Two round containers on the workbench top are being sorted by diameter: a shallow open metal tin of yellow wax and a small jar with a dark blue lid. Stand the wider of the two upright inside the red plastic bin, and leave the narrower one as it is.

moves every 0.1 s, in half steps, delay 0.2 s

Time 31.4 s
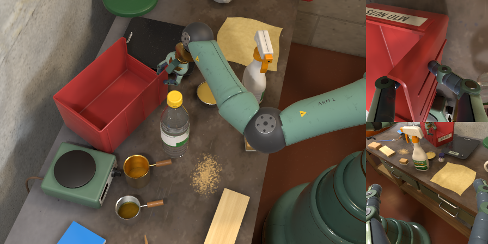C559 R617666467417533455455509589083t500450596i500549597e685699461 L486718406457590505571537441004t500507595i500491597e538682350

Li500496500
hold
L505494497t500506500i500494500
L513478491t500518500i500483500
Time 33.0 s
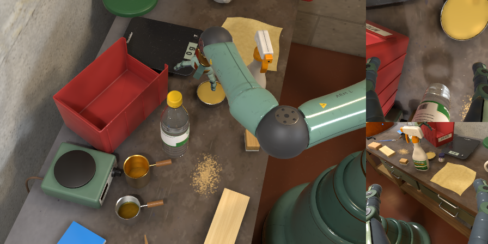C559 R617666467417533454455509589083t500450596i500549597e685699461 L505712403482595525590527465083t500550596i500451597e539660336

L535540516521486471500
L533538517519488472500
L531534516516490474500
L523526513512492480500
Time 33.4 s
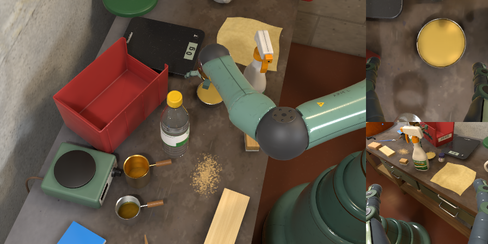C559 R617666467417533454455509589083t500450596i500549597e685699461 L513721407498592539597511478083t500550596i500451597e539660336

L515516508508496489500
L508506503504498495500
hold
hold
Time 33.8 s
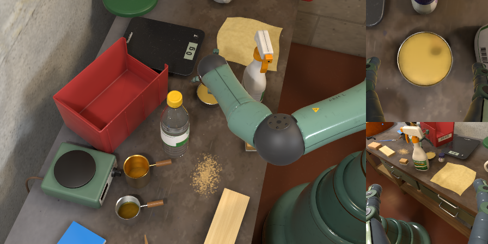C559 R617666467417533454455509589083t500450596i500549597e685699461 L516726410507588546599501483083t500550596i500451597e539666336

L503514501
L504532503
L502544504
L502544504
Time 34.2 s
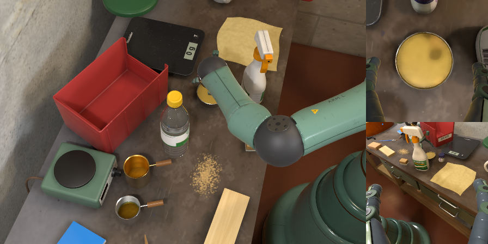C559 R617666467417533455455509589083t500450596i500549597e685699461 L517728410508588547599500483083t500550596i500451597e539668336

L503536501
L504524498
Le500506504
L504502498
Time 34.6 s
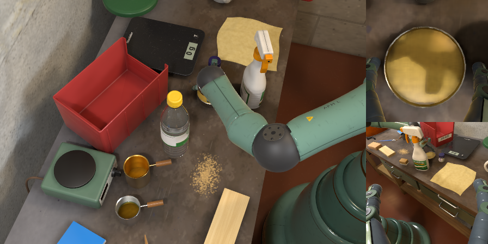C559 R617666467417533454455509589083t500450596i500549597e685699461 L516737411508588547599500483083t500550596i500451597e540676338

L502498499
hold
Lt500496500i500506500
Lt500488500i500512500
Li500512500
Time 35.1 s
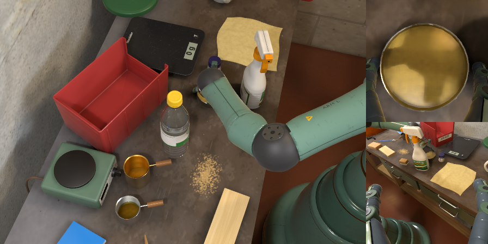C559 R617666467417533454455509589083t500450596i500549597e685699461 L516738411508588547599500483083t500550597i500451597e540677338

Lt500490500i500511500
Lt500498501i500507501
Lt500492502i500518502
Lt500484502i500529500
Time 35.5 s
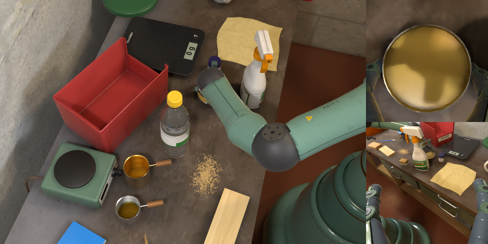C559 R617666467417533454455509589083t500450596i500549597e685699461 L516738411508588547599500483071t500541596i500459596e540677338

Lt500482502
L502494499t500479500i500530497
L502476499
L499454498500496500500
L491432500500486500500
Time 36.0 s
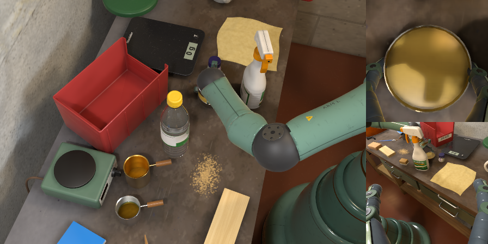C559 R617666467417533454455509589083t500450596i500549597e685699461 L516738411508588547599500483070t500541597i500461597e540677338

L483416502500478500500i500530497
L477414503500472500500
L472420503500466500500
L472430503500466500500
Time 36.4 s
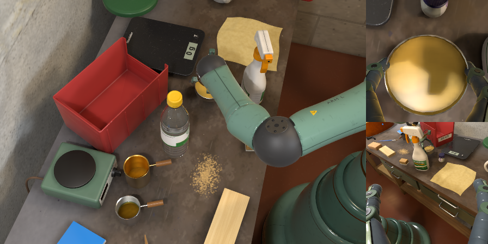C559 R617666467417533454455509589083t500450596i500549597e685699461 L514725411503588547600500492066t500539597i500462597e539668337

L476442501500470500500
L482460500501478502500
L489476501501486502500
L497488499
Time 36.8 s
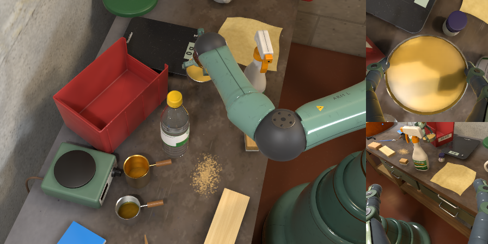C559 R617666467417533454455509589083t500450596i500549597e685699461 L508710412493588546599500516066t500539597i500462597e539663336

L502494499500498500500
hold
hold
hold
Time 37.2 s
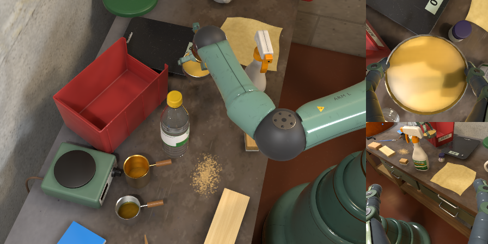C559 R617666467417533454455509589083t500450596i500549597e685699461 L506707413489588546598500522066t500539597i500462597e539663336

hold
L505500497
hold
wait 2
R504498498 L503496496
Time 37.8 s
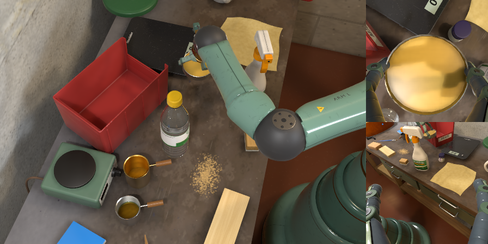C559 R617666467417533454455509589083t500450596i500549597e685699461 L506708413489588546598500522066t500539597i500462597e539663336

Re496502506 Le498508501
R504496498e494506510 L504496498e498514501
Re491510514 Le498518501
Re489512517 Le500520500
Re488514520 Le500524500
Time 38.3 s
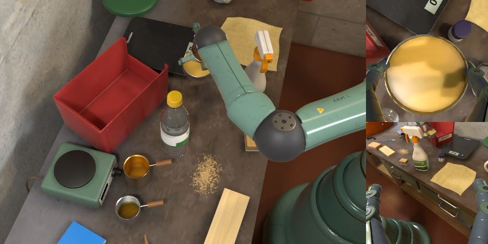C559 R617666467417533455455509589083t500450596i500549597e685700462 L506707413489588546598500522066t500539597i500462597e539664336

Re488514520 Le500528500
Re488512520 Le498530501
Re487512518 Le499532503
Re487512518 Le499534503
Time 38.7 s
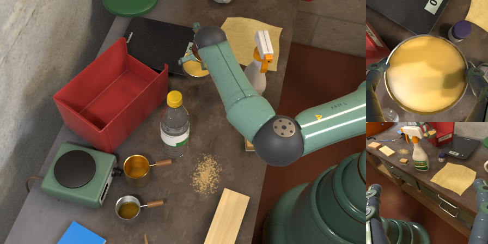C559 R617666467417533454455509589083t500450596i500549597e683703465 L506707413489588546598501522066t500539597i500462597e539667336

R504500498e489512514 Le499532503
Re490510512 L504500495e497528504
R503500501 Le497522504
hold
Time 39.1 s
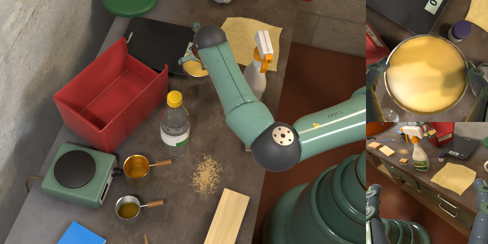C559 R617666467417533454455509589083t500450596i500549597e681705469 L506707413489588546598501522066t500539597i500462597e539673336

hold
L504500498
R504500498
hold
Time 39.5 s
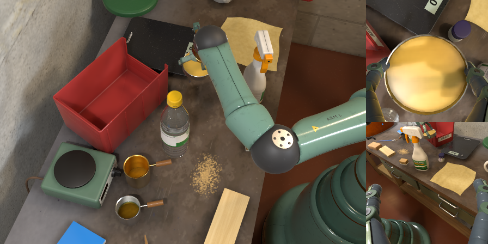C559 R617666467417533454455509589083t500450596i500549597e680706470 L506707413489588546598500522066t500539597i500462597e539675336

hold
L500492500500494500500
L493488504500484500500e492548520
L485482506500476500500e487572531
L481480507500468500500
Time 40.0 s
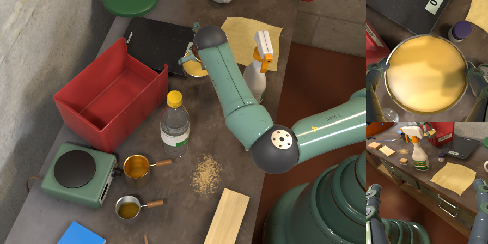C559 R617666467417533454455509589083t500450596i500549597e680706470 L506707413489588546597500524066t500539597i500462597e539676337

L478476509500464500500
L477476512500462500500
L475476513500462500500
L474478511500462500500
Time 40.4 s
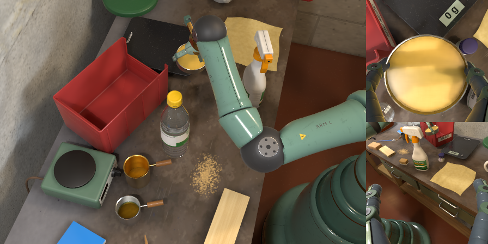C559 R617666467417533454455509589083t500450596i500549597e680706470 L501703415479588542590500544066t500539597i500462597e536689344

L471480510498462501500
L471480508499462503500
L468480508501462502500
L465482507500462500500
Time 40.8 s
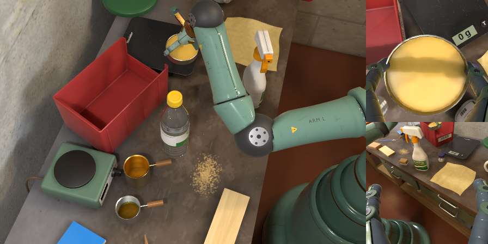C559 R617666467417533454455509589083t500450596i500549597e680706470 L494699417469589534574500567066t500539597i500462597e534692354

L462486504500462500500
L459488503500462500500
L452492498500462500500
L447496493501462502500
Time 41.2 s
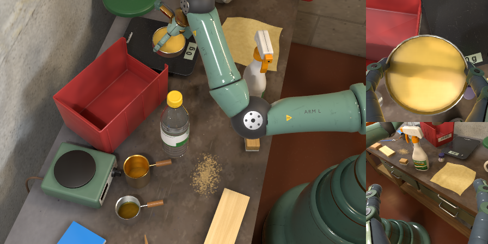C559 R617666467417533454455509589083t500450596i500549597e680706470 L486696419460588524552500585066t500539597i500462597e533691364

L442504492501462502500
L443514489500462500500
L450532485498464501500
L460552483498468501500
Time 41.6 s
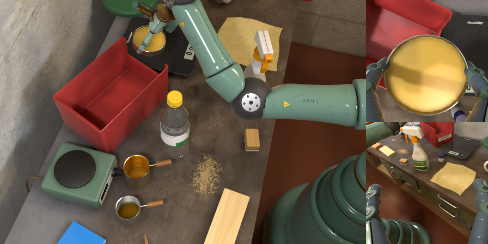C559 R617666467417533454455509589083t500450596i500549597e680706470 L474695418455588513526500597066t500539597i500462597e533688373

L472568481501474502500
L485576480501480502500
L490578480500484500500
L490576480500484500500
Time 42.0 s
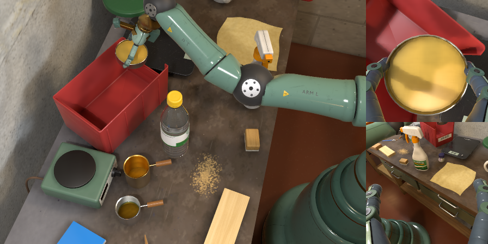C559 R617666467417533454455509589083t500450596i500549597e680706470 L464706415453588501503500600066t500539597i500462597e534688379

L494574483500484500500
L494572485500486500500
L498562487500492500500
L502550490500496500500
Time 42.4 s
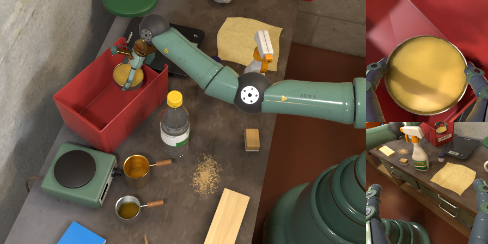C559 R617666467417533454455509589083t500450596i500549597e680706470 L461723411454588495490500600066t500539597i500462597e535694379

L505538493
L505526497
L505512497
hold
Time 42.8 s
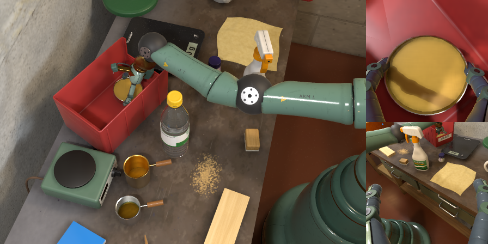C559 R617666467417533454455509589083t500450596i500549597e680706470 L460735409454589493486500599066t500539597i500462597e536697381

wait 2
Lt500490501i500515500
Lt500499500i500500501
Lt500502500i500498500
Lt500504500i500497500
Lt500509500i500491500
Lt500509500
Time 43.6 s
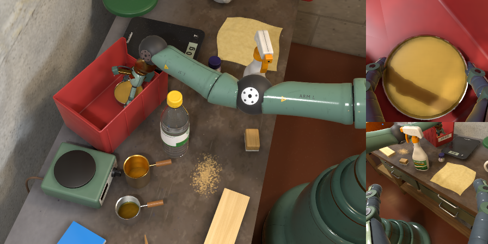C559 R617666467417533454455509589083t500450596i500549597e680706470 L461737409454589493486500599070t500540597i500460597e536698381

Lt500505500
hold
L504488498
L504470498
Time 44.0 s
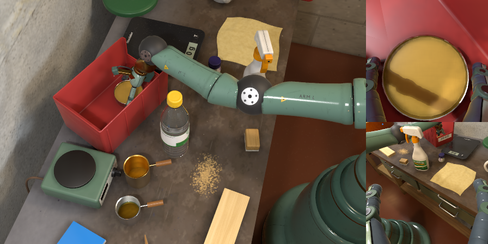C559 R617666467417533454455509589083t500450596i500549597e680706470 L461737409454589493486500599083t500550597i500451597e536698381

L506446499
L511428499499498503500
L515416503500498504500e492474484
L523412506501500506500e492478480
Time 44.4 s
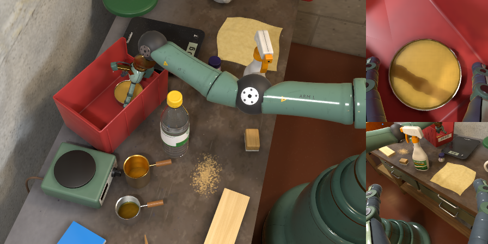C559 R617666467417533454455509589083t500450596i500549597e680706470 L461731409454589493486500599083t500549597i500450597e535696380

L535412511500500509500
L545414517497500513500
L548420518497500513500
L547428516497500513500
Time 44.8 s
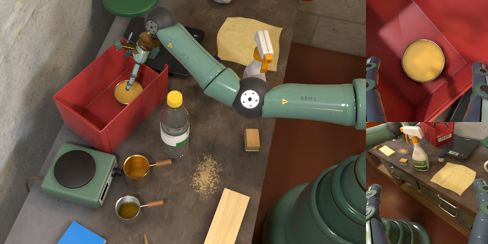C559 R617666467417533454455509589083t500450596i500549597e680706470 L465713411450586493486500599083t500549597i500450597e534693375

L538442512498500510500
L525460510499500507500
L516478505
hold
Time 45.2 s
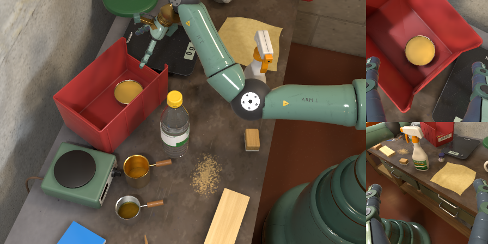C559 R617666467417533454455509589083t500450596i500549597e680706470 L473698415442581492486500599083t500549597i500450597e533691373

hold
hold
L502498499
hold
hold
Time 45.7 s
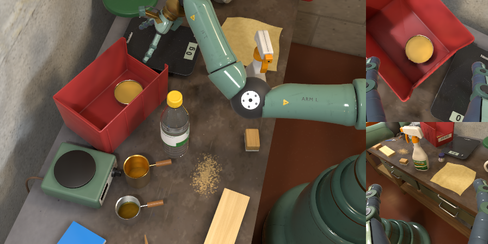C559 R617666467417533454455509589083t500450596i500549597e680706470 L475695416441580491486500599083t500549597i500450597e533691374

hold
hold
hold
hold
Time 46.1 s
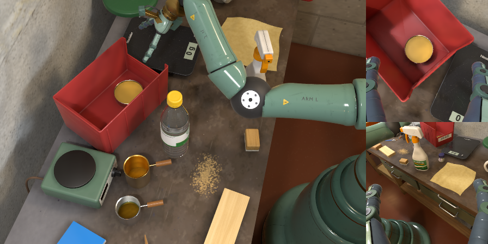C559 R617666467417533454455509589083t500450596i500549597e680706470 L475695416441580492486500599083t500549597i500450597e533690374

hold
hold
hold
hold
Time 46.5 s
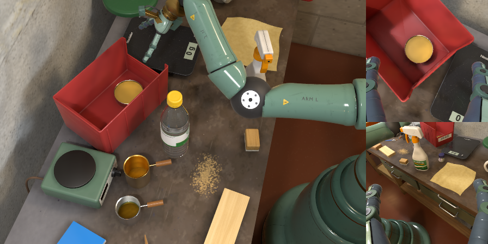C559 R617666467417533454455509589083t500450596i500549597e680706470 L475695416441580492486500599083t500549597i500450597e533690374

done
